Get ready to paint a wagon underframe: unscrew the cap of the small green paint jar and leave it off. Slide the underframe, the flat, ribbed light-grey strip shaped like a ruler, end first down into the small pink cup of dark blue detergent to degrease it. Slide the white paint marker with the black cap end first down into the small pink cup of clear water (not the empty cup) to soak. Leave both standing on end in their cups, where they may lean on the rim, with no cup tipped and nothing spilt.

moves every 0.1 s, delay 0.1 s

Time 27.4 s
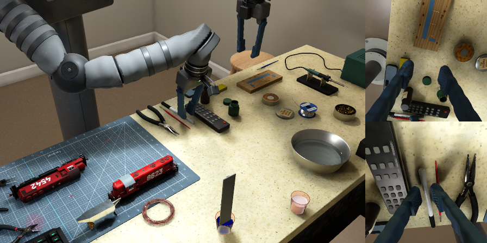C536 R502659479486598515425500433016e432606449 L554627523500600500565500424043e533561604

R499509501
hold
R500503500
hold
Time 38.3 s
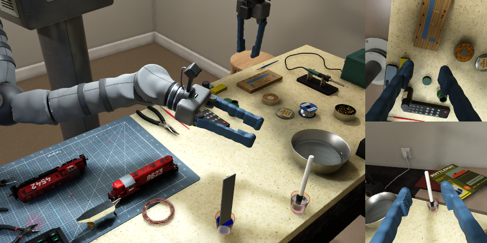C536 R539617402589521459458499409050e398612424 L554627523500600500565500424043e533561604

hold
hold
hold
hold
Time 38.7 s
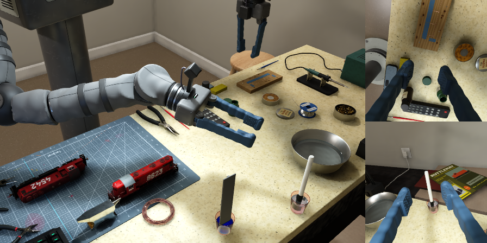C536 R539617402589521458458499409050e398612424 L554627523500600500565500424043e533561604

done
